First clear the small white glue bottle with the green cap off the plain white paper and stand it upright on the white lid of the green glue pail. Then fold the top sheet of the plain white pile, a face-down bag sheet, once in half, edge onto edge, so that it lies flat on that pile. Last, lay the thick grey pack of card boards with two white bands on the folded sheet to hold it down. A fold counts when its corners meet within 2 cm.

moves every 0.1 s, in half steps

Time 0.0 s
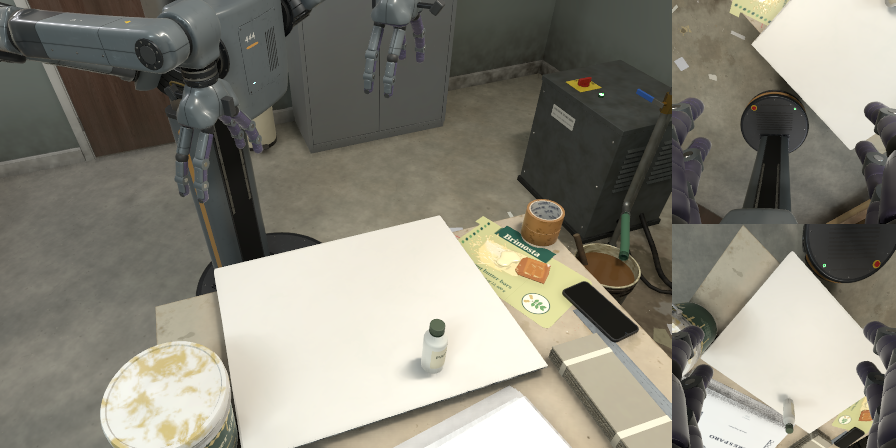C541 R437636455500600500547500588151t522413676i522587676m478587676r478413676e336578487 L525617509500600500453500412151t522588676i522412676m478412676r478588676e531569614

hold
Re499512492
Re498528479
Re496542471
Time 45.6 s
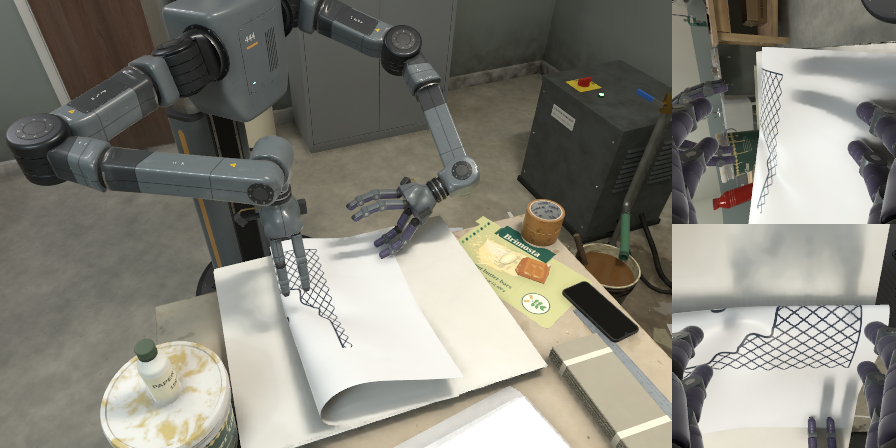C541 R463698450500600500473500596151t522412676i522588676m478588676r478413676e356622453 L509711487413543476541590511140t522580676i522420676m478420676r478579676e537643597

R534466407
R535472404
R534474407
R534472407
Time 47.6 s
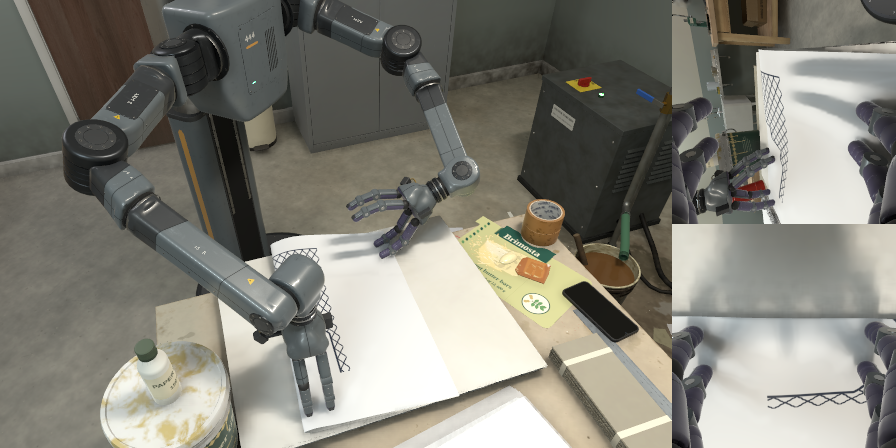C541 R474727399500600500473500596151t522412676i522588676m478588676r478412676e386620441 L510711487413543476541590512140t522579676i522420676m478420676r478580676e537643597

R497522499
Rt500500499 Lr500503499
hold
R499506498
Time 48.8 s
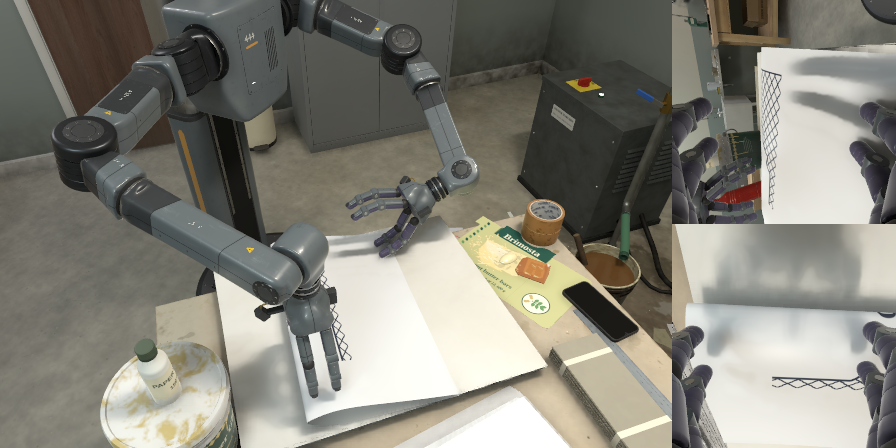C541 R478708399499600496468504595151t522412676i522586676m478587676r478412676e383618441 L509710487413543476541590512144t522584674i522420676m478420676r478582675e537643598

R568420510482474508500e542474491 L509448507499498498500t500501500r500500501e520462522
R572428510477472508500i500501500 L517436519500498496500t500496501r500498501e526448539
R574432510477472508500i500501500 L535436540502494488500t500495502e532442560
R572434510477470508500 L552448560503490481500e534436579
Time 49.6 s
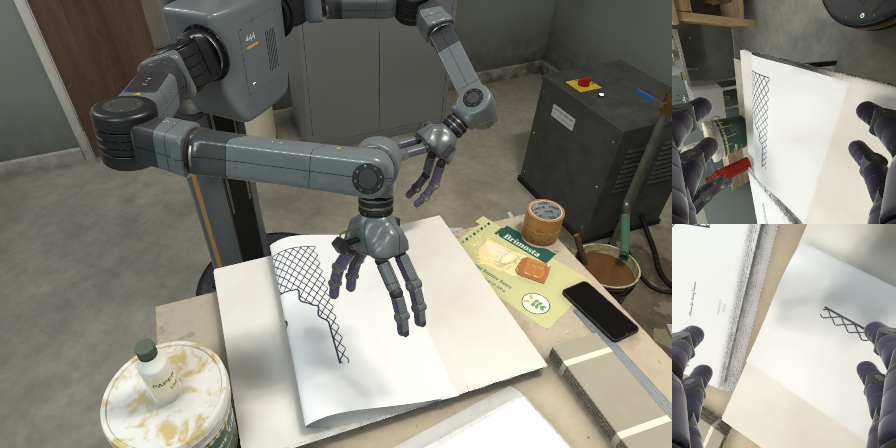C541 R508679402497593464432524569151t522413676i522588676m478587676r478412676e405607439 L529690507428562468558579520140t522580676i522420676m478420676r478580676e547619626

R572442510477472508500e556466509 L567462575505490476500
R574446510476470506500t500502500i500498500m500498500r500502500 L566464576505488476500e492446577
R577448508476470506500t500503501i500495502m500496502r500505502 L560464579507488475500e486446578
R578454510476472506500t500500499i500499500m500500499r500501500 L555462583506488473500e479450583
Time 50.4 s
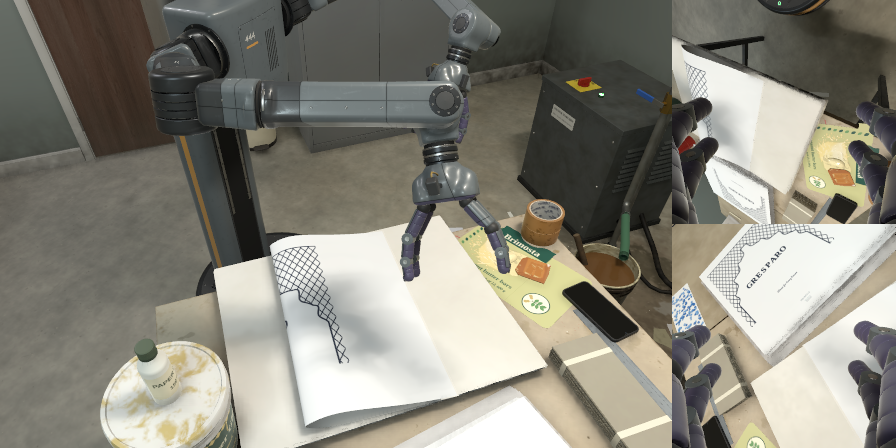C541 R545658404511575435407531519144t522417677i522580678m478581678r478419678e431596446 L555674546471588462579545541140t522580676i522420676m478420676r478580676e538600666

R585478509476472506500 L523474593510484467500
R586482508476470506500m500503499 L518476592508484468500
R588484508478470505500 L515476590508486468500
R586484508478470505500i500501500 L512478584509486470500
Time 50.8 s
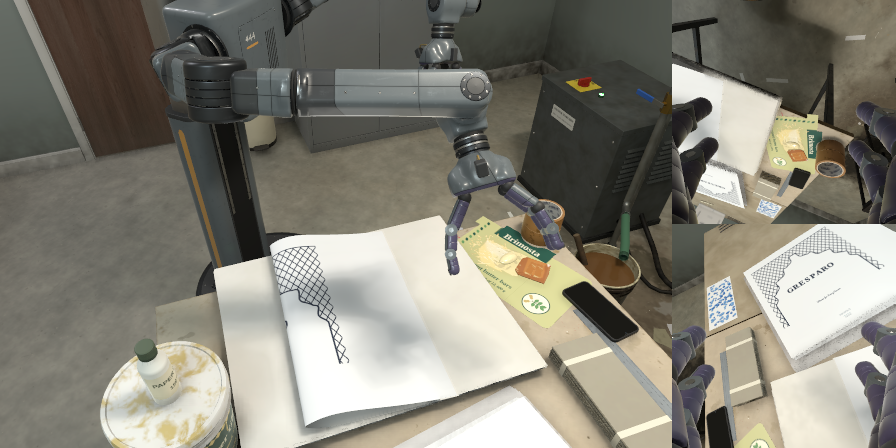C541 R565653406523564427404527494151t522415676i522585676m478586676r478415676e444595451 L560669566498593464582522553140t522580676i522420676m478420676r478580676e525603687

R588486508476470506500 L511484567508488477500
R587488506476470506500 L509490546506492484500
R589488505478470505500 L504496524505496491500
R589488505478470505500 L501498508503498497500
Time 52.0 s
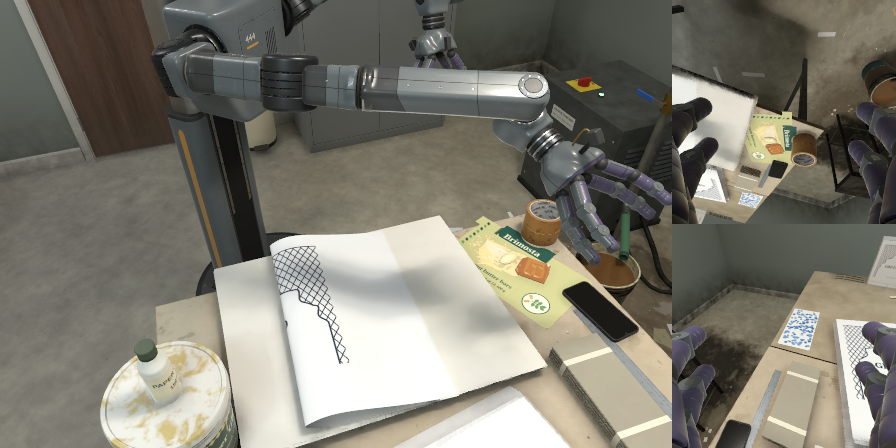C541 R614644410557538427422500438151t522415676i522586676m478586676r478415676e472603473 L562667575510594467581512558140t522580676i522420676m478420676r478580676e517608695

hold
hold
hold
hold
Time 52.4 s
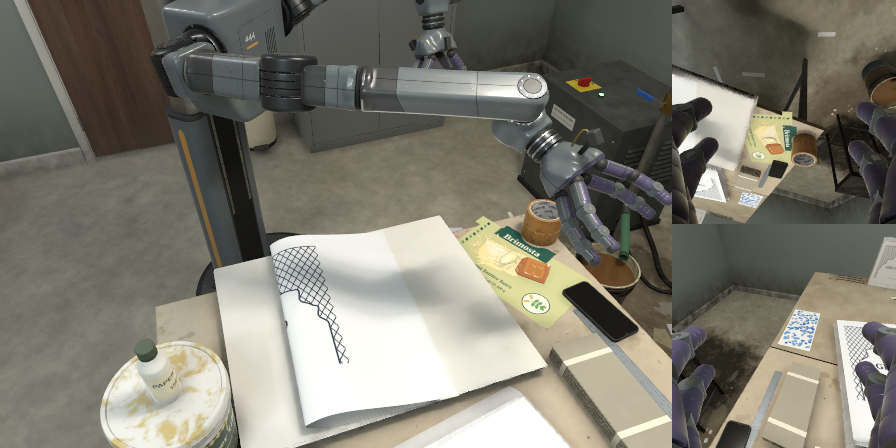C541 R614644410558537427422500438151t522415676i522586676m478586676r478415676e472603472 L562667575510594467581512558140t522580676i522420676m478420676r478580676e517608695

R499502498
R500506500 L500506500
R500514500e501510502 L500514500e500512500
R500524500e501520502 L500524500e500524500
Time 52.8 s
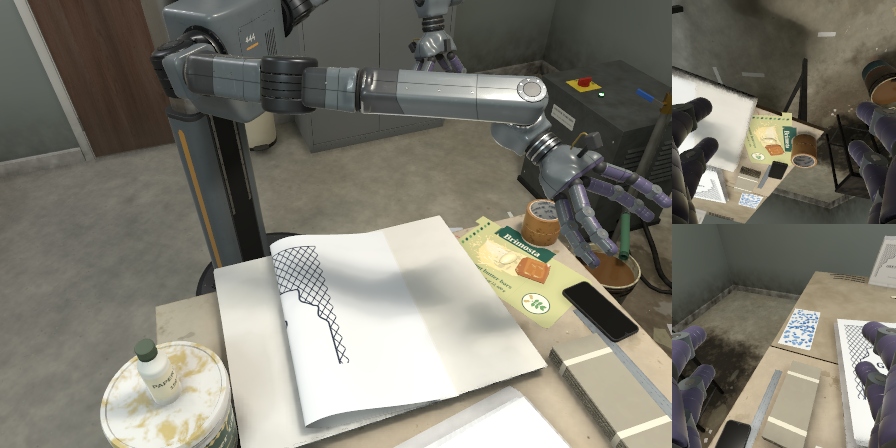C541 R614646410558537427422500438151t522415676i522586676m478586676r478415676e472604473 L562669575510594467581512558140t522580676i522420676m478420676r478580676e517609695

R500532500e500530500 L500532500e500530500
R500538500e500534500 L500538500e500532500
R499542498e500536500 L498542501e497536499
R500540500e500538500 L497540499e500536500
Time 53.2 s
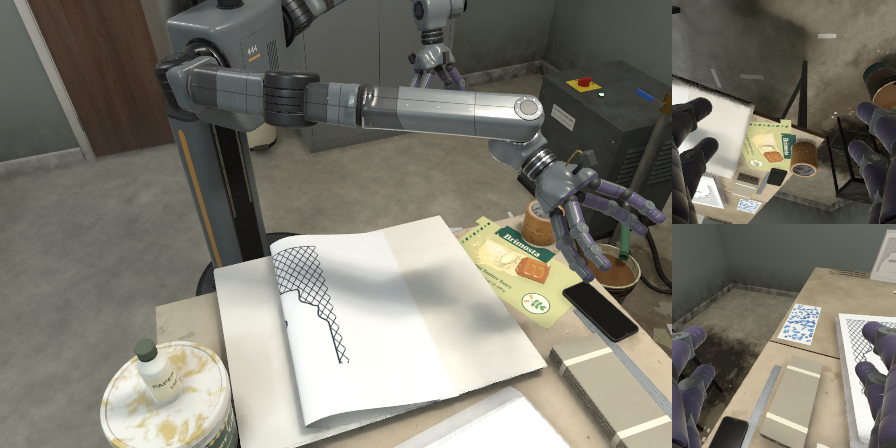C541 R614654409558537427422500438151t522415676i522586676m478586676r478415676e472612473 L562677575510594467581512558140t522580676i522420676m478420676r478580676e517616695

R500532500e500534500 L500534500e500532500
R500530500e500530500 L500530500e497532499
R498530501e500532500 L500530500e500534500
R498534501e500536500 L500534500e500536500
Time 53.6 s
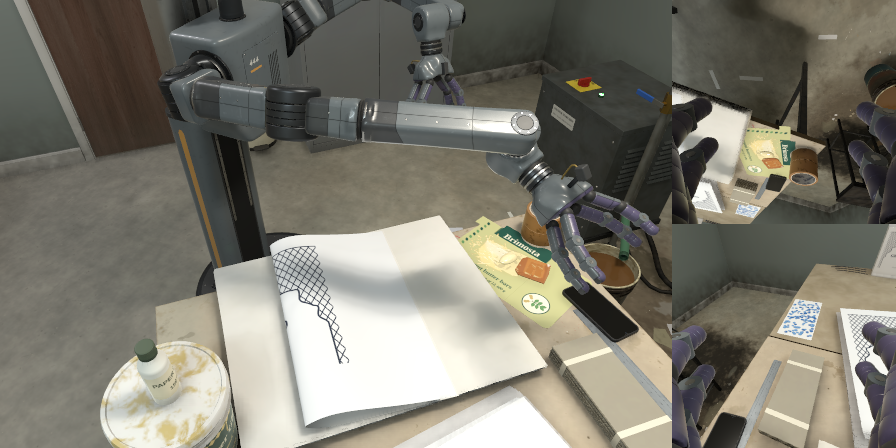C541 R614662410558537427422500438151t522415676i522586676m478586676r478415676e472619473 L562686575510594467581512558140t522580676i522420676m478420676r478580676e517623695

R500542500e500542500 L500542500e500542500
R500542500e500540500 L500540500e500540500
R500538500e500538500 L500538500e500538500
R500534500e500538500 L500534500e500538500
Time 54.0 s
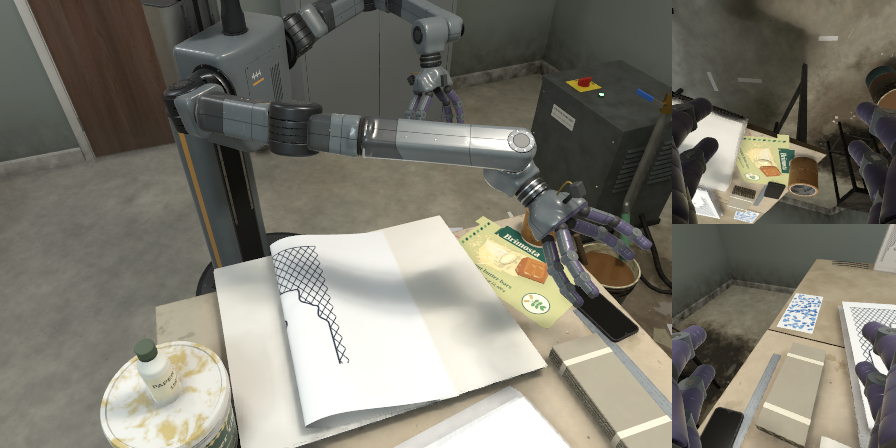C541 R614671410558537427422500438151t522415676i522586676m478586676r478415676e472628473 L562695575510594467581512558140t522580676i522420676m478420676r478580676e517632695

R500534500e500538500 L498536501e500538500
R500536500e500536500 L500536500e500536500
R499534498e500534500 L500534500e500534500
R500534500e500534500 L500534500e500534500
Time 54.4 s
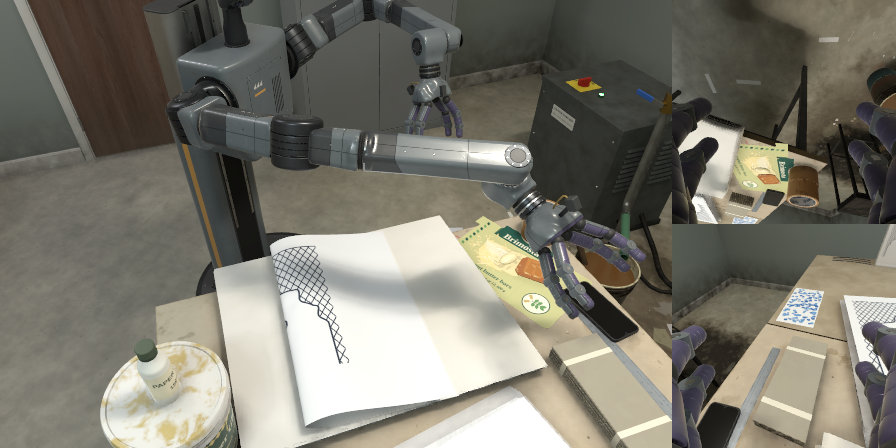C541 R614679409558537427422500438151t522415676i522586676m478586676r478415676e472636473 L562702575510594467581512558140t522580676i522420676m478420676r478580676e517640695

R498532501e500532500 L497532499e500534500
R498538501e500536500 L500536500e500538500
R500538500e500540500 L500538500e500540500
R500540500e500540500 L500542500e500540500
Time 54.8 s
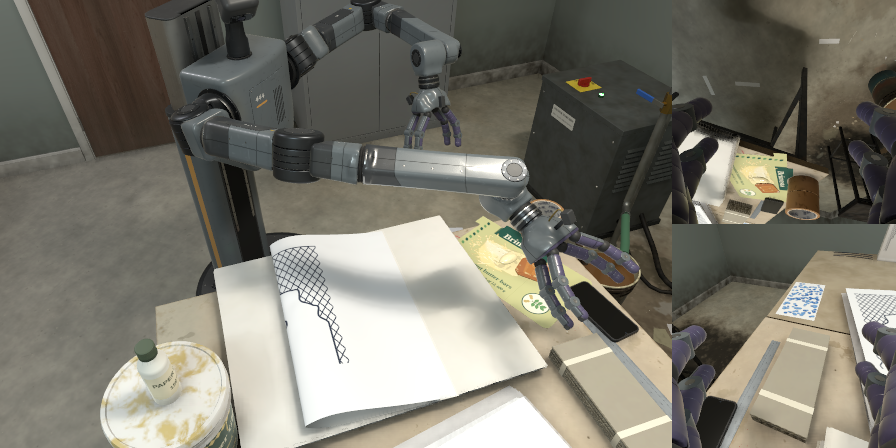C541 R614687410558537427422500438151t522415676i522586676m478586676r478415676e472644473 L562711575510594467581512558140t522580676i522420676m478420676r478580676e517648695

R500538500e500538500 L500538500e500538500
R500534500e500536500 L500534500e500536500
R500532500e500534500 L500532500e500534500
R500532500e500534500 L498532501e500532500
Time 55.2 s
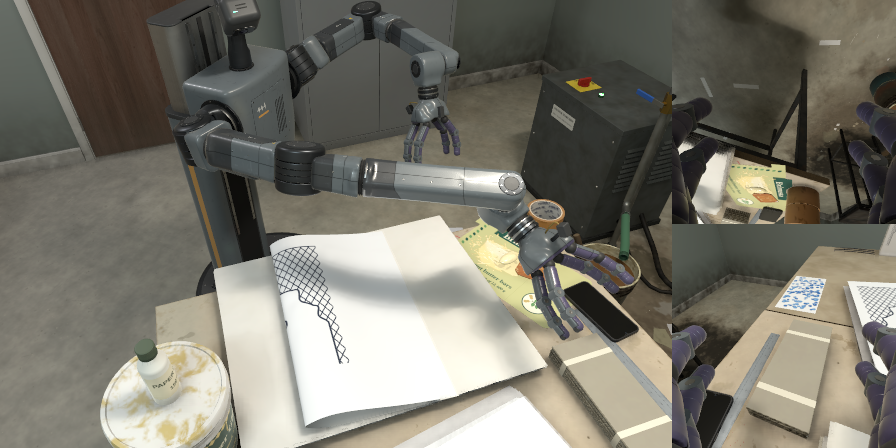C541 R614695410558537427422500438151t522415676i522586676m478586676r478415676e472652473 L562718575510594467581512558140t522580676i522420676m478420676r478580676e517656695

R500532500e500532500 L500532500e500532500
R497534499e500532500 L500532500e500532500
R500538500e500536500 L500538500e497538499
R500538500e500538500 L500538500e500540500
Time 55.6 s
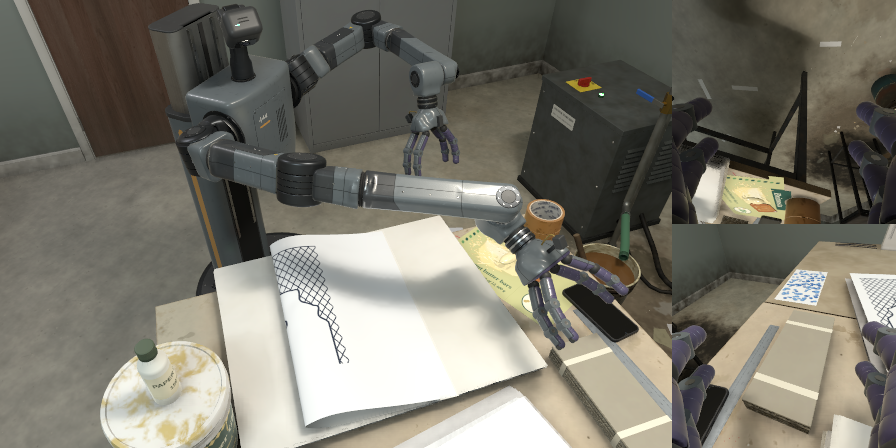C541 R614702410558537427422500438151t522415676i522586676m478586676r478415676e472659473 L562725575510594467581512558140t522580676i522420676m478420676r478580676e517664695

R500534500e500536500 L500536500e500536500
R500534500e499536498 L500534500e497538499
R500530500e500534500 L498532501e500534500
R499524498e498528501 L498526501e500530500
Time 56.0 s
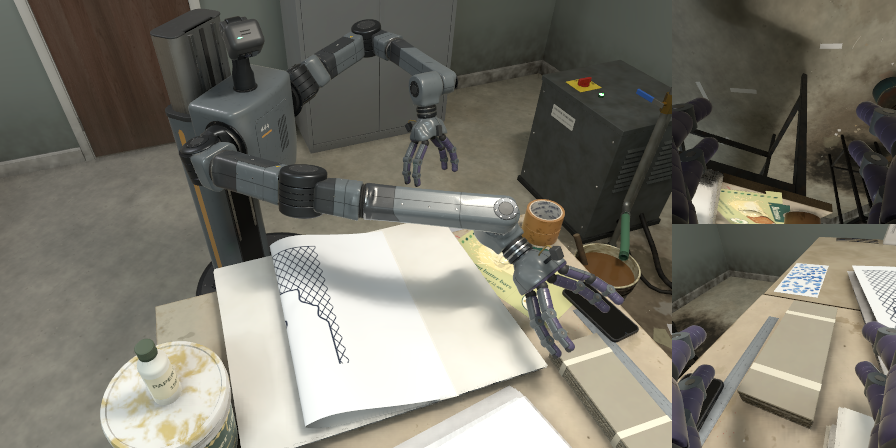C541 R614710410558537427422500438151t522415676i522586676m478586676r478415676e472667473 L562734575510594467581512558140t522580676i522420676m478420676r478580676e517672696

R498516501e497522499 L499514498e500524500
L500506500
R500500500
hold
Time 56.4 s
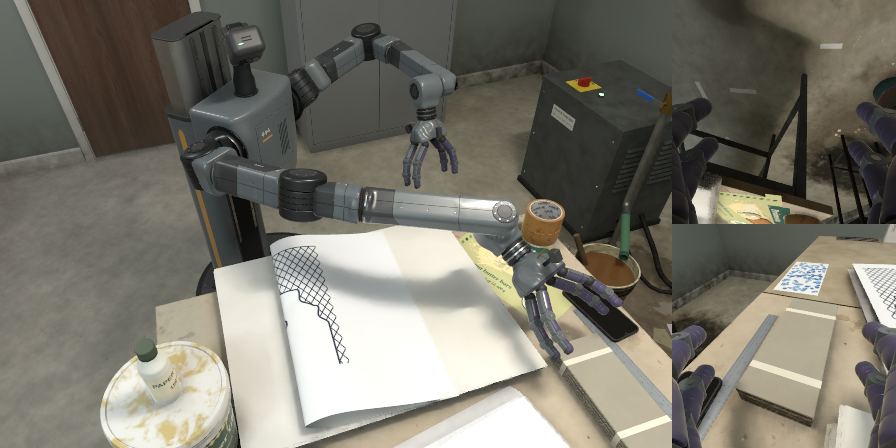C541 R614711410558537427422500438151t522415676i522586676m478586676r478415676e472670473 L562735575510594467581512558140t522580676i522420676m478420676r478580676e517675695

hold
hold
R507512491501500502500t500504500i500497500m500496500r500504500
R514526483t500504501i500495502m500494502r500506502
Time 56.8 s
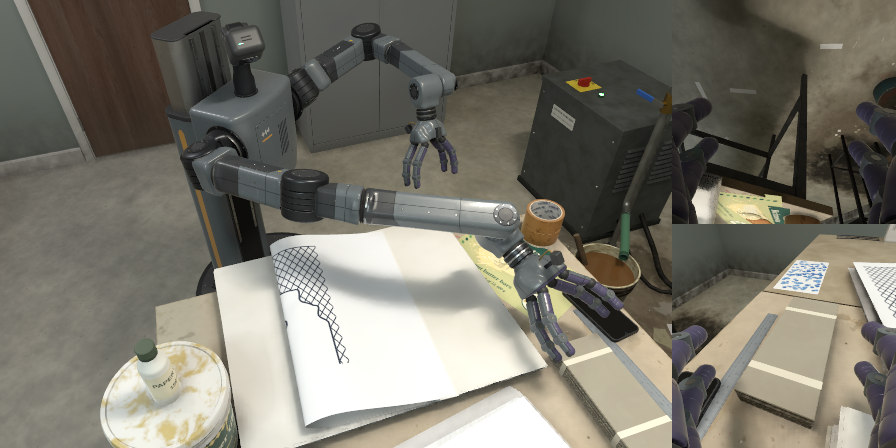C541 R615713408557538427422500438148t522417676i522584676m478583676r478417676e473671474 L562735575510594467581512558140t522580676i522420676m478420676r478580676e517675695

R520538481503498503500t500513504i500481505m500481505r500519505
R523538477t500502501i500496501m500496501r500504501
R517538479503500501500t500507501i500488502m500488502r500512502
R510540489t500497498i500505497m500506497r500494497
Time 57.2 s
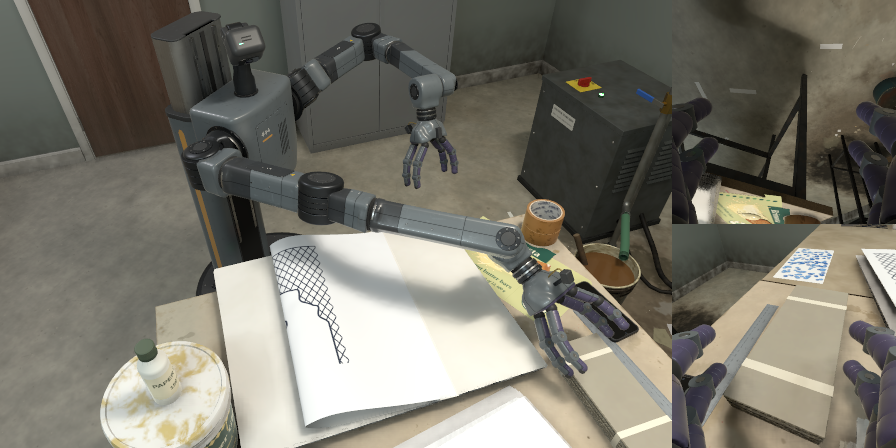C541 R619722404557541429422500438128t522425678i522572679m478572679r478429679e481681484 L562735575510594467581512558140t522580676i522420676m478420676r478580676e517675695

R506536493t500505501i500492501m500492501r500508501
R501530497t500496498i500507497m500507497r500492497
R500520500r500494498
R499510498t500496498r500492497
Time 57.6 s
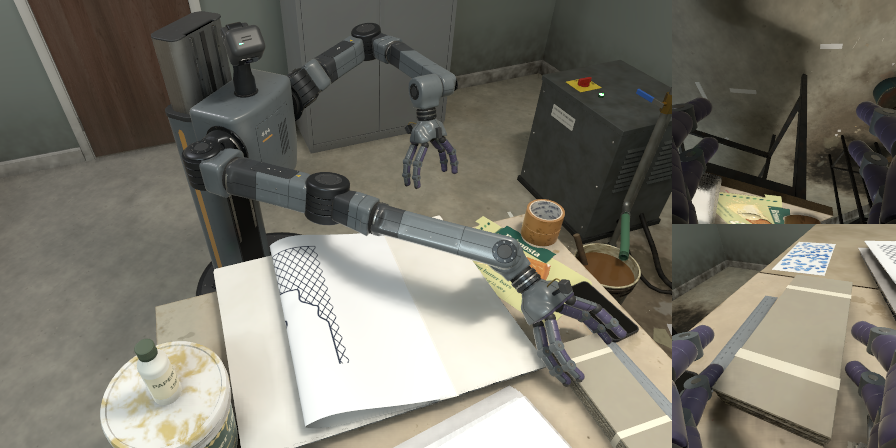C541 R619727403557541429422500438136t522422676i522577677m478577677r478423677e484687490 L562735575510594467581512558140t522580676i522420676m478420676r478580676e517675695

hold
Rr500499500
Rt500511500i500493500m500493500r500508500
Rt500514500i500488500m500488500r500513500
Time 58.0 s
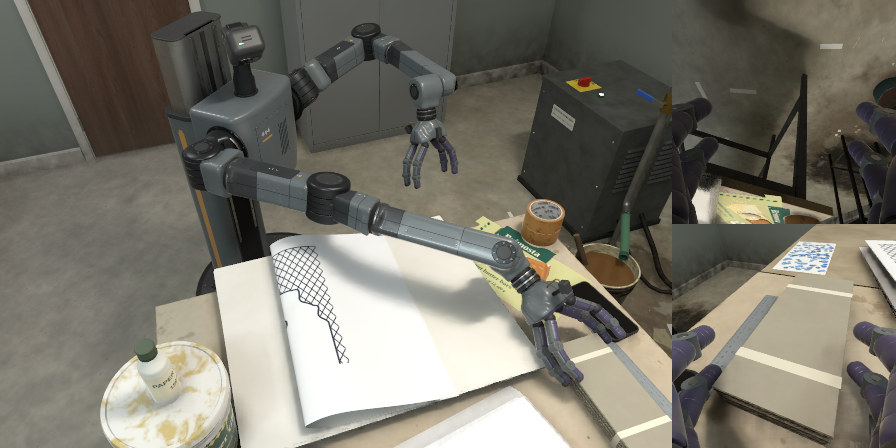C541 R620728404557541429422500437134t522424676i522577676m478577676r478422676e485687491 L562735575510594467581512558140t522580676i522420676m478420676r478580676e517675695

Rt500511500i500488500m500488500r500512500
Rt500505500i500488500m500488500r500512500
Rt500503500i500495500m500501500r500499500
Rt500503500i500495500m500501500
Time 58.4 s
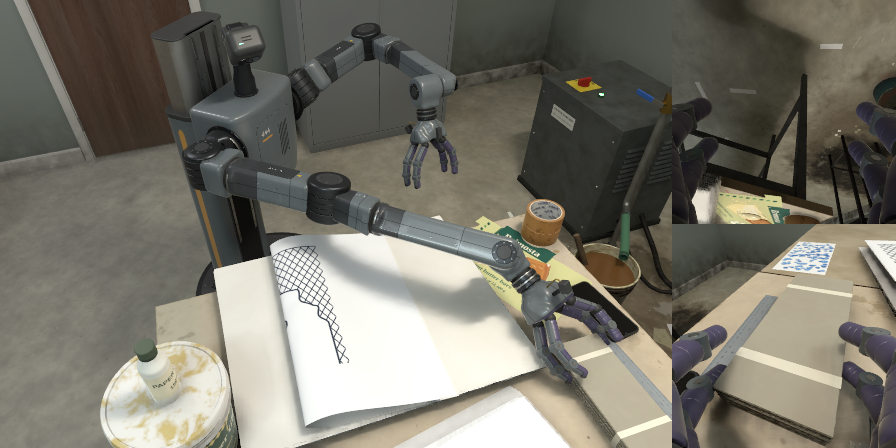C541 R620728404557541429422500438107t522436676i522563676m478569676r478431675e485687491 L562735575510594467581512558140t522580676i522420676m478420676r478580676e517675695

Rt500501500i500499500m500498500r500503501
Rt500500501i500490500m500487501r500514501
Rt500509501i500476499m500473500r500529500
Rt500521500i500463496m500458498r500542497
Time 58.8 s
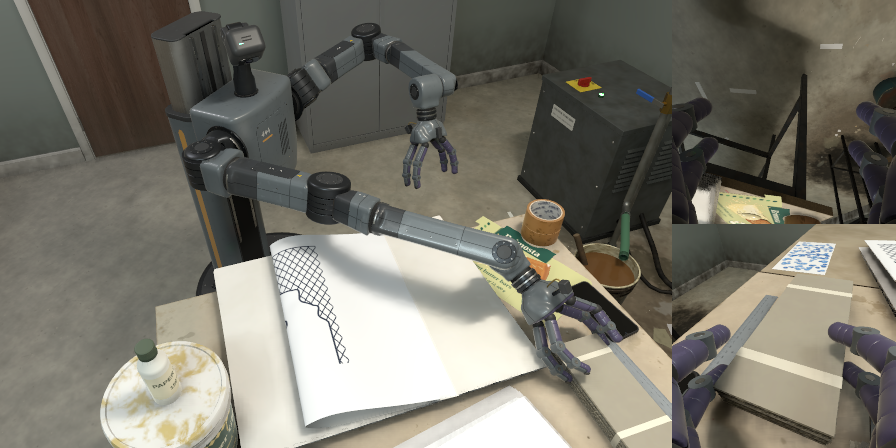C541 R620728404557541429422500438085t522442677i522547676m478567676r478434675e485687491 L562735575510594467581512558140t522580676i522420676m478420676r478580676e517675695

Rt500522499i500466495m500454496r500545496
Rt500511500i500484498m500459498r500539498
Rt500485500i500531503m500491501r500506501
Rt500482500i500537504m500490500r500507501
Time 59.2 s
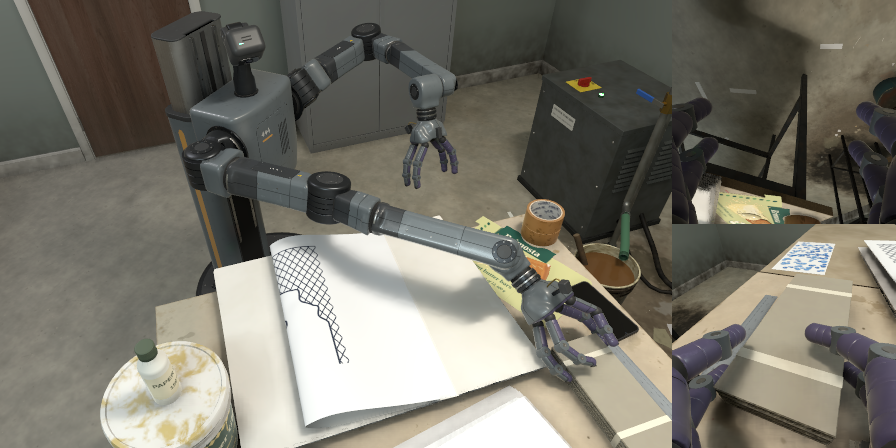C541 R620728404557541428422500438072t522449677i522540676m478568676r478434675e485687491 L562735575510594467581512558140t522580676i522420676m478420676r478580676e517675695

Rm500488500r500508501
Rt500496499m500486500r500510500
Rm500484500r500512500
R502494504m500483501r500513501
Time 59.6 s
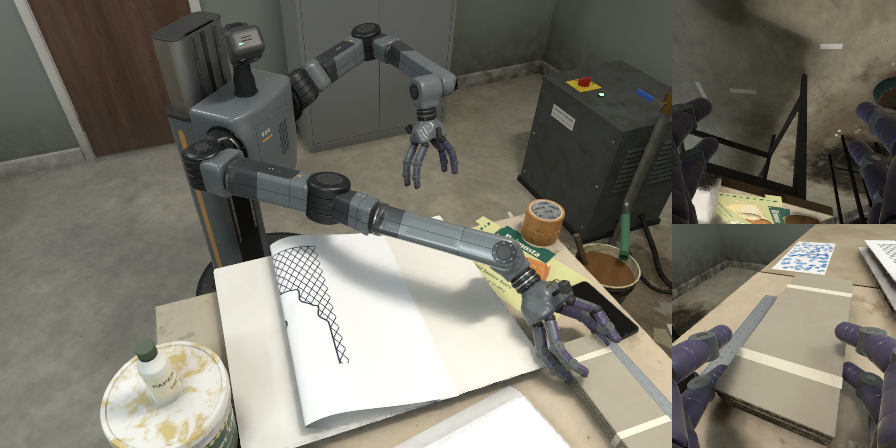C541 R620728403557541429422500438099t522441676i522559676m478567675r478434675e485687491 L562735575510594467581512558140t522580676i522420676m478420676r478580676e517675695

R500486511m500482501r500515501
R496482526501498502500m500480501r500516501
R489484544504498505500m500479500r500517501
R486490558506500504500m500477500r500518501
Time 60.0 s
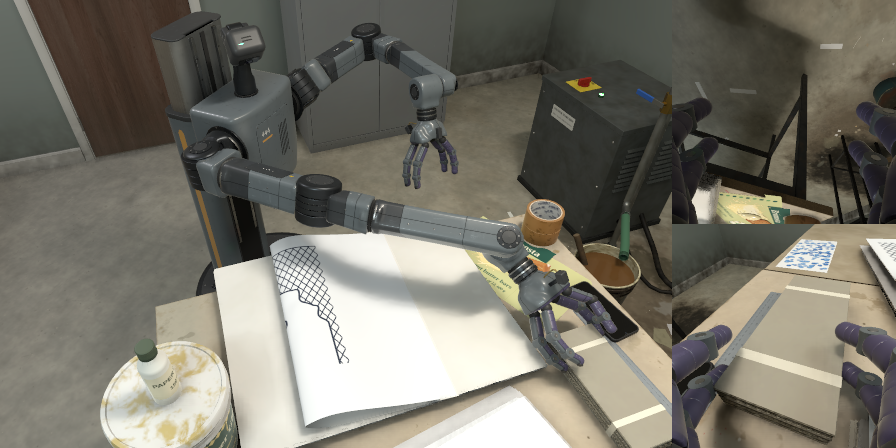C541 R618726410557543430422500437100t522441676i522559676m478567675r478434675e479681481 L562735575510594467581512558140t522580676i522420676m478420676r478580676e517675695

R487492565506500504500m500476500r500519501
R485494567507500506500m500475500r500520501
R484494568507500506500m500474500r500522501
R484494570507500506500m500473500r500523501
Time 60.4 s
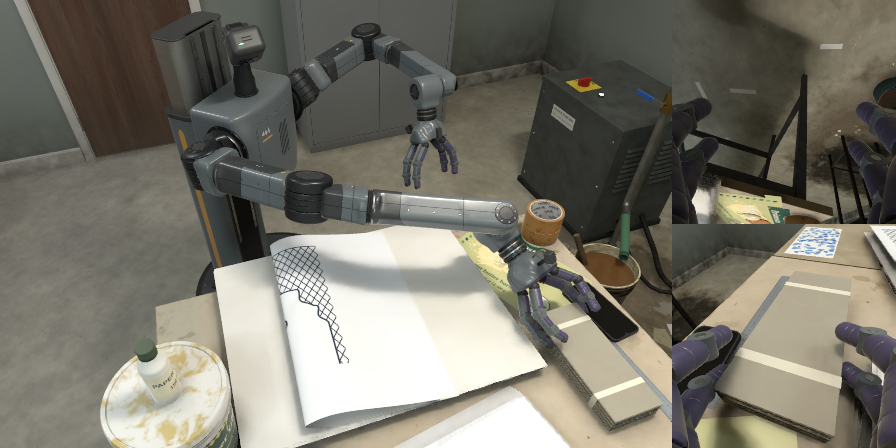C541 R615725425555547431422500437100t522441676i522559676m478566675r478434675e475674476 L562735575510594467581512558140t522580676i522420676m478420676r478580676e517675695

R486494574507500506500m500472499r500524501
R484496574507500506500m500470499r500525501
R483496573507500506500m500469499r500526500
R484496570507500506500m500468499r500527500
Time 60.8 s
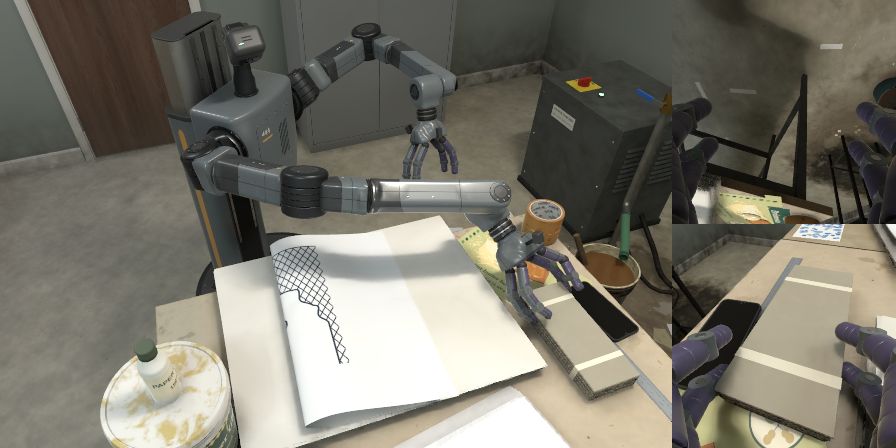C541 R612725440554552433422500437100t522441676i522559676m478566675r478434675e473669474 L562735575510594467581512558140t522580676i522420676m478420676r478580676e517675695

R484496568507500506500m500467499r500528500
R483498566507500506500m500466498r500530500
R482498564507500506500m500465498r500531500
R481500563507500506500m500464498r500532499
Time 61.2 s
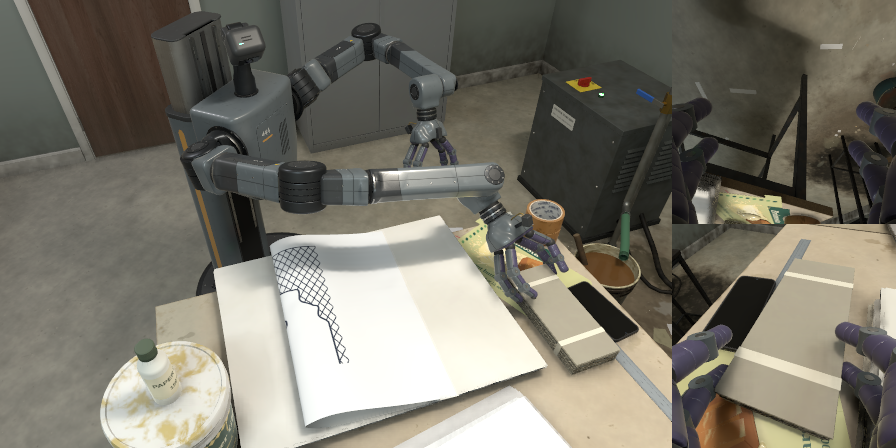C541 R608726455552557436422500437100t522441676i522559676m478566675r478435675e472666475 L562735575510594467581512558140t522580676i522420676m478420676r478580676e517675695

R482502558506500504500m500463498r500533499
R486504548506500504500m500461497r500534499
R491508534m500460497r500535499
R493508520m500459496r500536498
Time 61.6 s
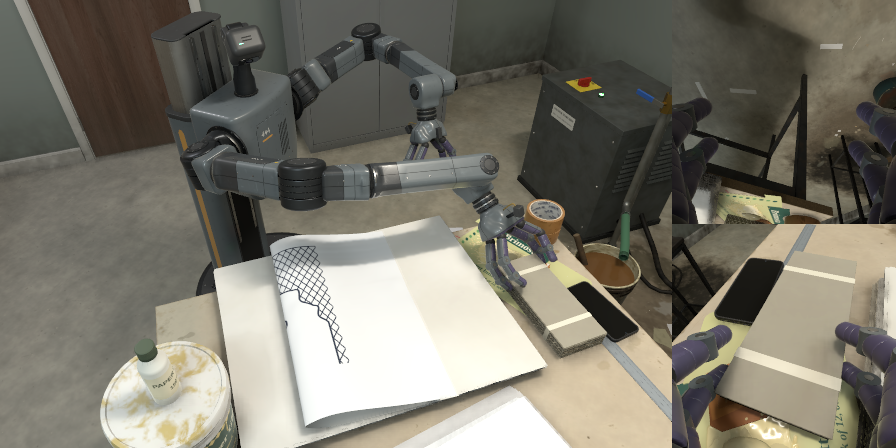C541 R605727463550559437422500437100t522441676i522559676m478565675r478435675e473664475 L562735575510594467581512558140t522580676i522420676m478420676r478580676e517675695

Rm500458496r500537498
Rm500457496r500538498
Rr500539498
Rm500455495r500540497
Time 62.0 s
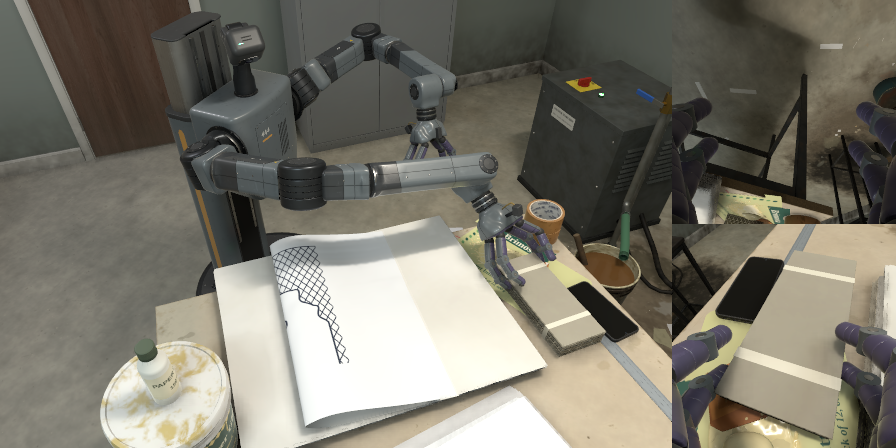C541 R605727464550559437422500437100t522441676i522559676m478565675r478435675e473664475 L562735575510594467581512558140t522580676i522420676m478420676r478580676e517675695

Rr500541497
Rm500454495r500542497
Rm500453494r500543496
Rt500492500i500508500m500459498r500536499
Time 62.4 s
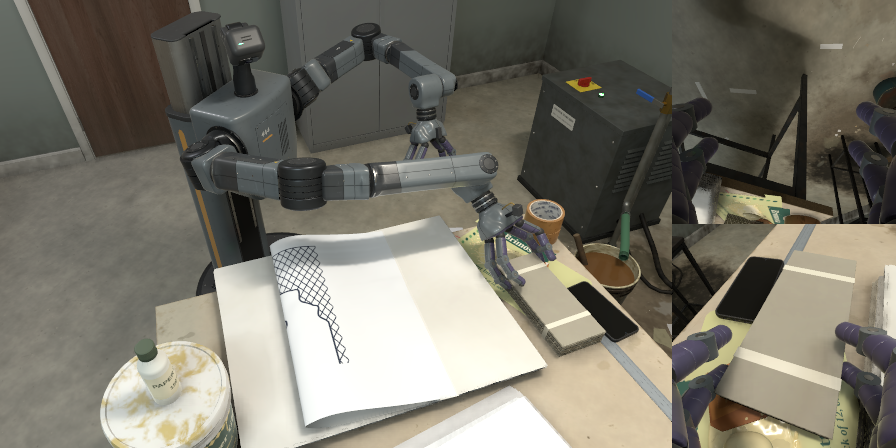C541 R605727464550559437422500437100t522440676i522560676m478565675r478435675e473664475 L562735575510594467581512558140t522580676i522420676m478420676r478580676e517675695

Rt500489500i500511500m500463500r500533501
Rm500464500r500532501
Rm500465500r500531501
Rm500465500r500530501
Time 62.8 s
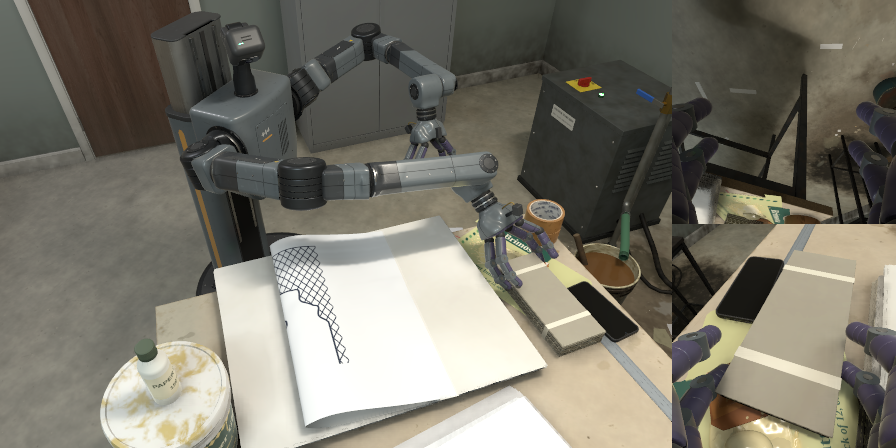C541 R605727464550559437422500438121t522430676i522570676m478566677r478435676e473664476 L562735575510594467581512558140t522580676i522420676m478420676r478580676e517675695

Rm500466500r500528501
Rm500467500r500527502
Rm500468500r500526502
Rm500469500r500525502
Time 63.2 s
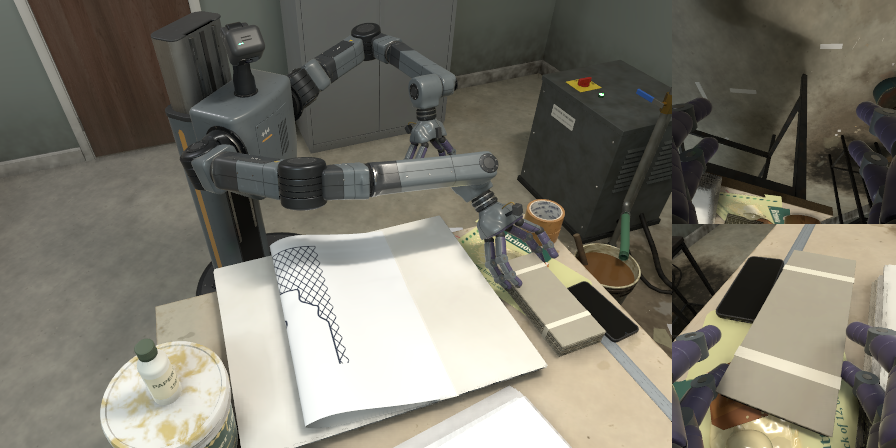C541 R605727465550560437422500438121t522430676i522570676m478566677r478435677e473664476 L562735575510594467581512558140t522580676i522420676m478420676r478580676e517675695

Rm500470500r500524501
R501506497503502501500m500471500r500523501
R503504497506514504500m500472500r500522501
R504502494509524507500t500501500i500499500
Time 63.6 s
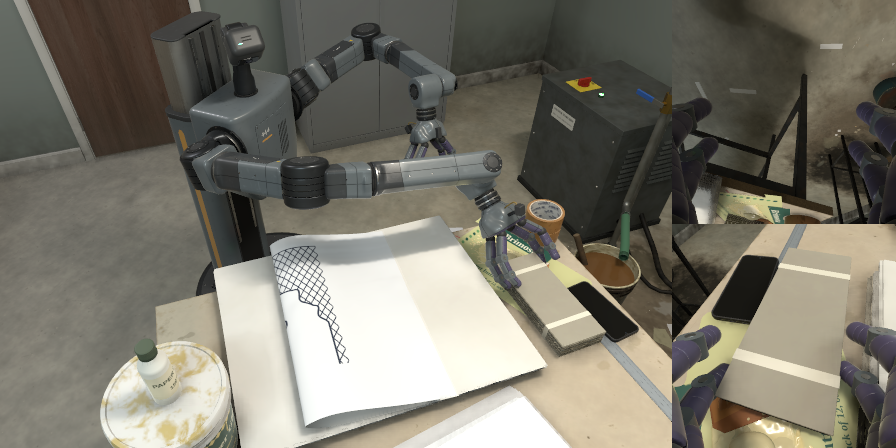C541 R605727464545562436418500443121t522430676i522570676m478564677r478435677e474665477 L562735575510594467581512558140t522580676i522420676m478420676r478580676e517675695

R506502493512530508500m500474500
R504502489515532509500m500477499r500520500
R504506489519530509500m500479499
R503510488521524508500m500481499r500519500
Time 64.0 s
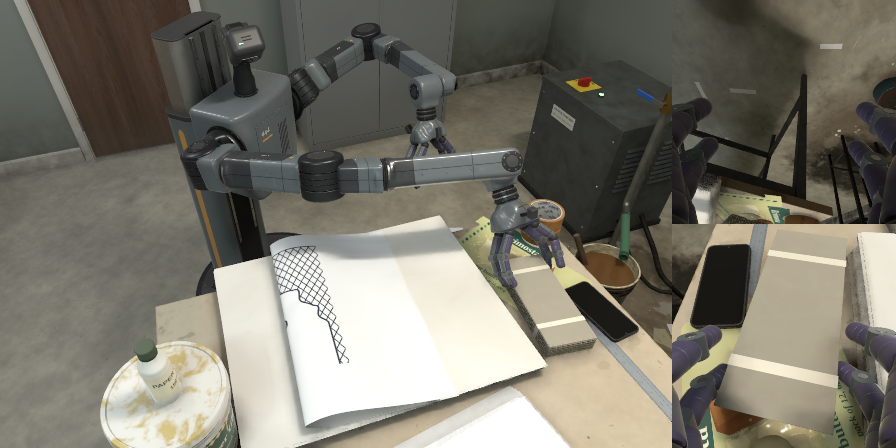C541 R606727462526573437408500462120t522431676i522569676m478561677r478434677e482670489 L562735575510594467581512558140t522580676i522420676m478420676r478580676e517675695

R503518488524516509500m500483499r500518500
R503522488524508509500m500485500
R502526490520504507500m500487500r500516501
R503524492518502505500t500502500m500485499r500516500
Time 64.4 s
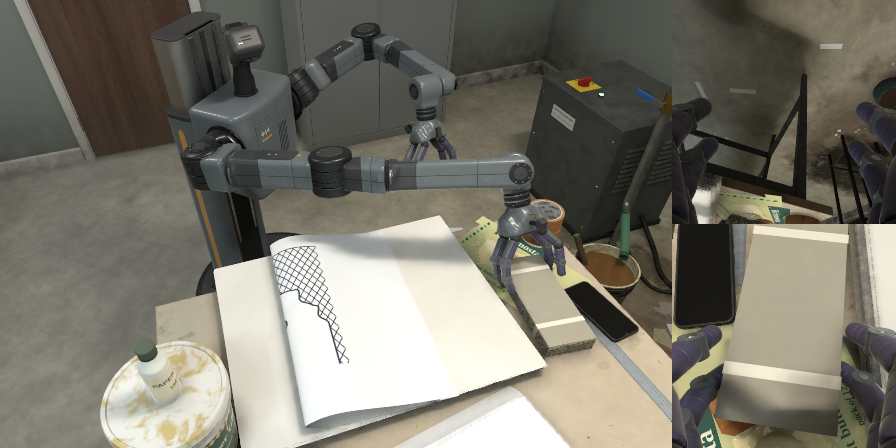C541 R606731461518585450406500467120t522431676i522569676m478561677r478435676e488675501 L562735575510594467581512558140t522580676i522420676m478420676r478580676e517675695

R501524493513500505500t500511500i500492500m500497500r500504500
Rt500512500i500489500m500501500r500501500
Rt500505500i500496500m500502500r500500501
Rt500497500m500497500r500504501
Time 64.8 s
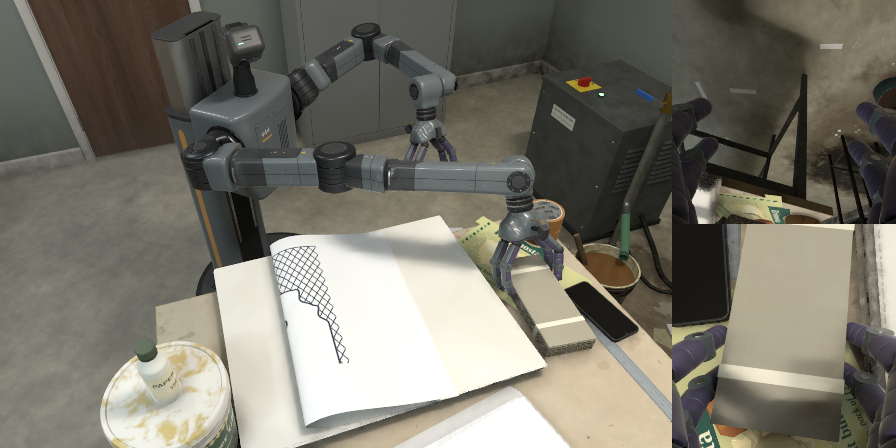C541 R606732461517587454405501467109t522438676i522566676m478562676r478433676e490678509 L562735575510594467581512558140t522580676i522420676m478420676r478580676e517675695

Rt500508500i500481501m500479499r500521501
Rt500521500i500465499m500465497r500537499
Rt500528498i500456496m500457493r500547495
R499506498
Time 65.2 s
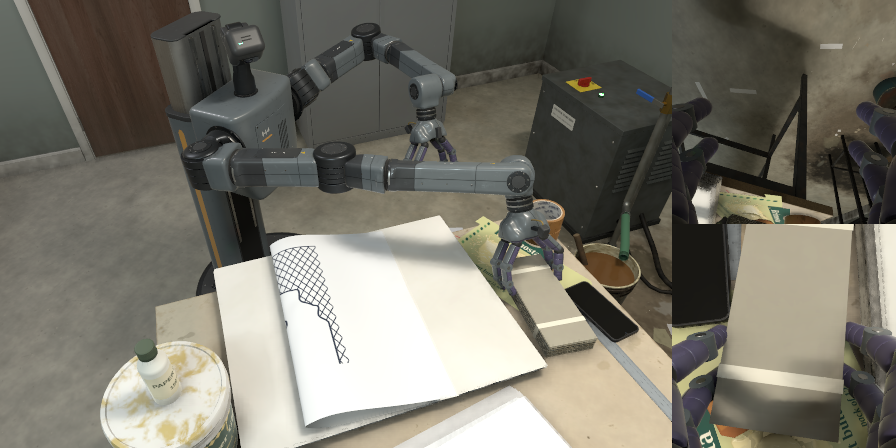C541 R606732461517587454405501468105t522440676i522564676m478559676r478435676e490678509 L562735575510594467581512558140t522580676i522420676m478420676r478580676e517675695

hold
hold
hold
hold
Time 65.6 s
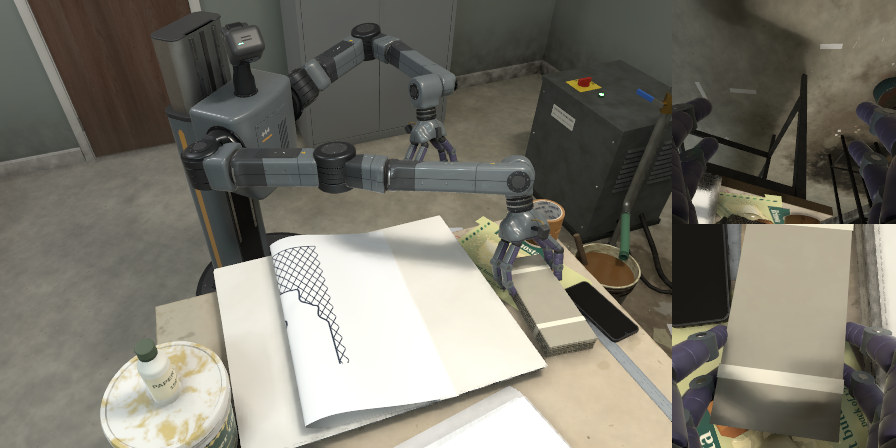C541 R606732461517587453405501468105t522440676i522564676m478559676r478435676e490678509 L562735575510594467581512558140t522580676i522420676m478420676r478580676e517675695

hold
hold
hold
hold
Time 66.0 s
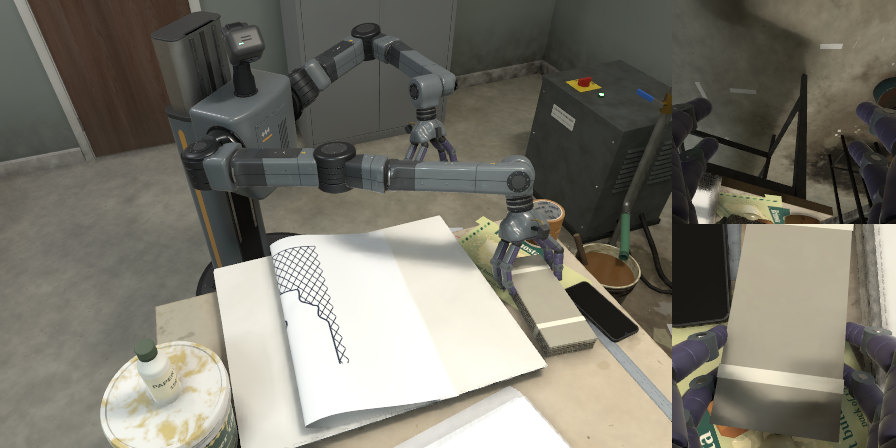C541 R606732461517587453405501468105t522440676i522564676m478559676r478435676e490678509 L562735575510594467581512558140t522580676i522420676m478420676r478580676e517675695

R499494498t500528498i500455495m500456493r500548495
R497480497t500529497i500453494m500454492r500550494e494488485
R493462499i500452494m500453492
R487444501
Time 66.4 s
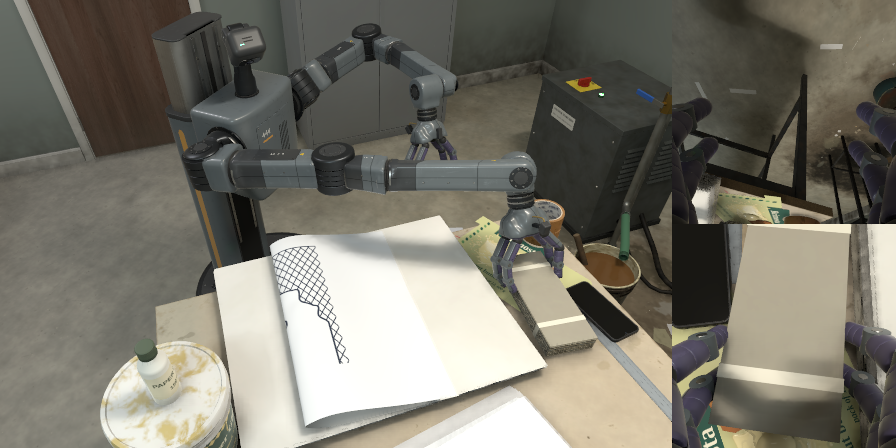C541 R605728461516587454406500467105t522440676i522564676m478558676r478435676e489676505 L562735575510594467581512558140t522580676i522420676m478420676r478580676e517675695

R479430502t500530497
R467420504
R452420501
R440424498
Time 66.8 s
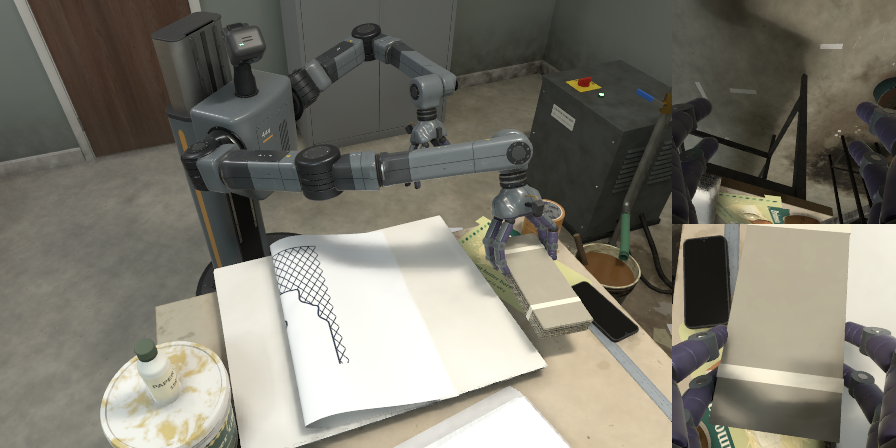C541 R597713461517587454406500467104t522440676i522564676m478558676r478435676e482667489 L562735575510594467581512558140t522580676i522420676m478420676r478580676e517675696

R427432497
R415442495
R404458494498502501500
R395474493
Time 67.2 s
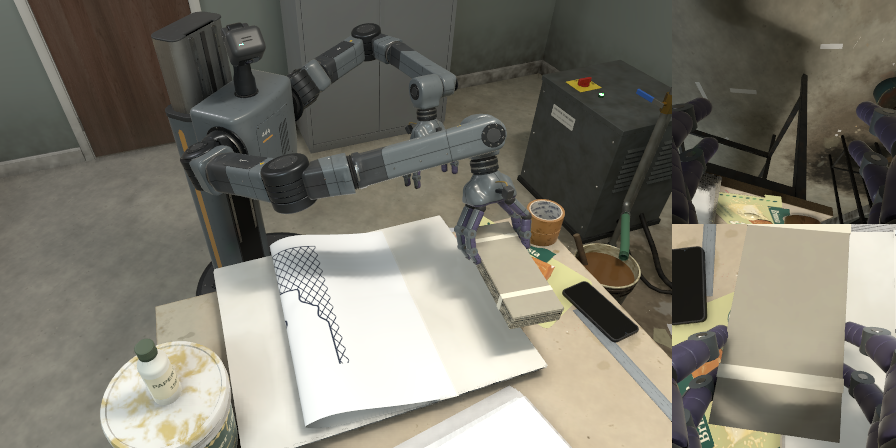C541 R578703460517587454406501467104t522440676i522564676m478558676r478435676e466659470 L562735575510594467581512558140t522580676i522420676m478420676r478580676e517675696

R391486495498504501500
R391494495
R391496495
R390496493e414494452
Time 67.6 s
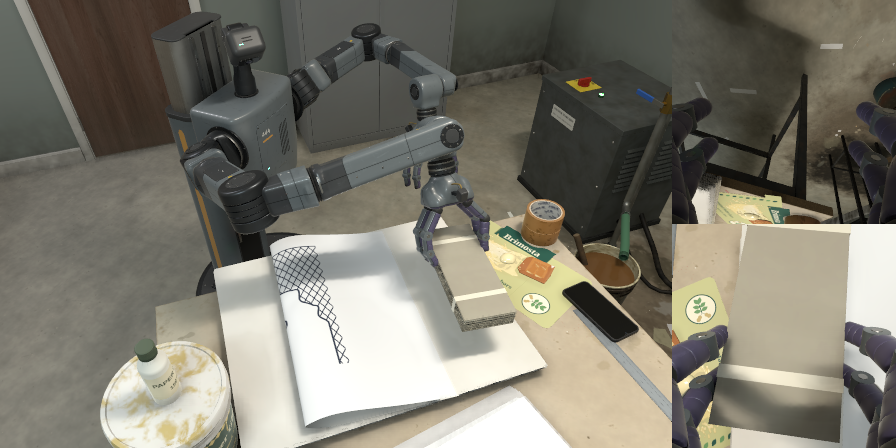C541 R554703458517587453405501468104t522440676i522564676m478558676r478435676e447659454 L562735575510594467581512558140t522580676i522420676m478420676r478580676e517675696

R390496493498504501500
R391494495
R393496494497504503500
R393496494
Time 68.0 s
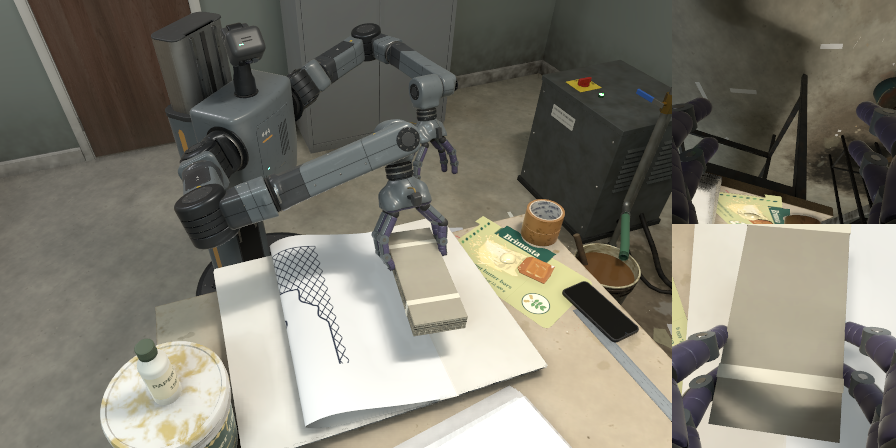C541 R533703457516587453405501470105t522440676i522564676m478558676r478435676e427660445 L562735575510594467581512558140t522580676i522420676m478420676r478580676e517675696

R391496495
R391496495498504501500
R391496495
R393496494
